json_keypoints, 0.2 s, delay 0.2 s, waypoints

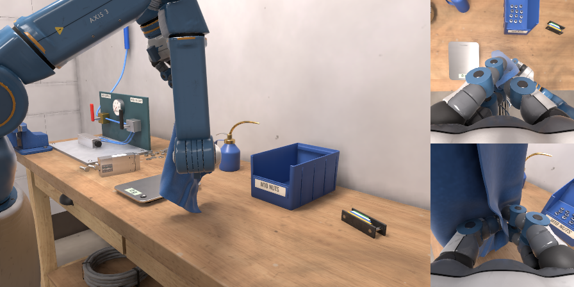R 357 -465 155, 95 6 -29, 7 -100 0, 0, tips 0 -7 111, 16 7 113, -16 7 113. L 359 -430 345, 32 -39 -87, -66 -74 9, 0, tips 0 1 114, 22 -2 117, -22 0 115. Camera -481 -541 385, 97 4 -23, 4 -100 0
{"right": {"points": [242.4, -472.2, 189.9, 356.3, -454.6, 155.1, 357.7, -474.5, 155.1], "thumb": [0.0, -7.4, 110.6], "index": [15.7, 7.5, 113.3], "middle": [-15.9, 7.4, 113.1]}, "left": {"points": [320.5, -383.5, 449.4, 352.1, -437.2, 346.3, 365.3, -422.3, 344.5], "thumb": [0.0, 0.9, 113.9], "index": [21.7, -2.4, 116.6], "middle": [-21.9, 0.4, 114.9]}}

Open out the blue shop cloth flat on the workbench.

{"right": {"points": [242.4, -472.9, 190.3, 356.3, -455.3, 155.4, 357.6, -475.3, 155.4], "thumb": [0.0, -3.6, 108.0], "index": [15.3, 4.3, 110.8], "middle": [-15.5, 4.2, 110.6]}, "left": {"points": [320.3, -382.9, 450.2, 351.8, -436.7, 347.1, 365.1, -421.7, 345.4], "thumb": [0.0, -10.8, 104.3], "index": [14.9, 8.2, 109.5], "middle": [-15.0, 7.1, 110.6]}}
